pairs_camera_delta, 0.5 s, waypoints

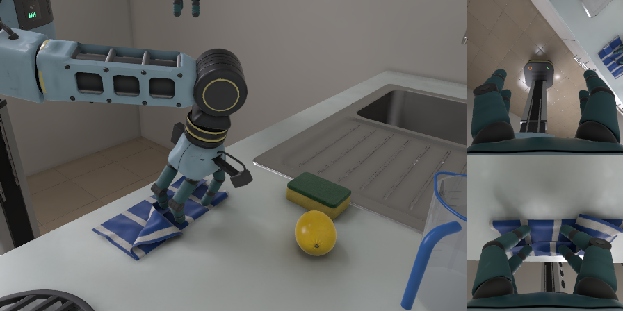R -78 74 587, -27 76 59, -60 35 -72, 44, tips 19 -29 131, 19 31 131, -19 30 131, -19 -30 131. L -101 -323 776, -4 89 46, 9 46 -88, 112, tips 19 66 131, 19 -66 131, -19 -66 131, -19 66 131. Camera 359, 4 -89 -46

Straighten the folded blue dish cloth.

R: position x=-40 y=-14 z=+32 rotation rx=-0.2 ry=+1.6 rz=+1.4 grip=-1 thumb thumb_x=+0 thumb_y=+0 thumb_z=+0 index index_x=+0 index_y=+0 index_z=+0 middle middle_x=+0 middle_y=+0 middle_z=+0 ring ring_x=+0 ring_y=+0 ring_z=+0 | L: position x=+1 y=+1 z=+0
